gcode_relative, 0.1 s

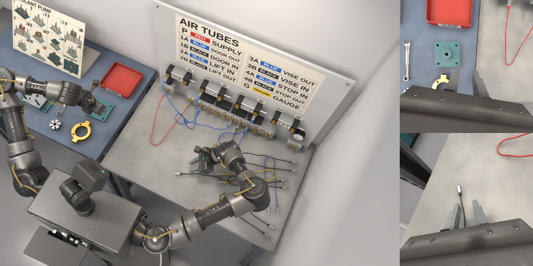R 462 -226 57, -26 56 -79, 91 42 0, 28. L 495 239 201, 34 -7 -94, -20 -98 0, 28. Base. Camera -132 -440 1692, 42 14 -90, 40 -92 5

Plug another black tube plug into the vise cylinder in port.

T1 G91 G1 X-2.4 Y3.1 Z-1.6 A0.0 B0.0 C0.3 S28.4
